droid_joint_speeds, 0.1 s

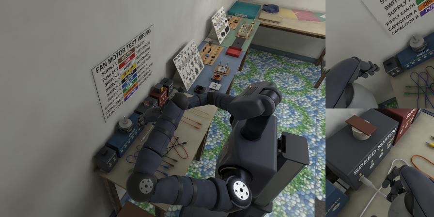R joints 46 45 -59 97 -149 86 -43, 592 -283 65, 37 32 -87, 15 -95 -28, 37, tips 15 11 112, 15 82 113, 6 44 74, -10 40 66, -21 40 59. L joints 112 28 -72 116 83 -105 85, 439 51 447, 0 0 -100, -100 0 0, 96, tips 15 12 123, 21 -106 124, 4 -106 125, -13 -107 122, -28 -104 102. Torso joints 731. Camera 187 613 1166, 25 -66 -70, -93 -37 1

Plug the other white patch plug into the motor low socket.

[0.01, 0.08, -0.13, 0.16, -0.05, -0.25, -0.39, 0.61, 0.000, 0.000, 0.000, 0.000, 0.000, 0.000, 0.000, 0.000, 0.000, 0.000, 0.000, 0.000, 0.000, 0.000, 0.000, 0.00, 0.00, 0.00, 0.00, 0.00, 0.00, 0.00, 0.00, 0.000, 0.000, 0.000, 0.000, 0.000, 0.000, 0.000, 0.000, 0.000, 0.000, 0.000, 0.000, 0.000, 0.000, 0.000, 0.000]
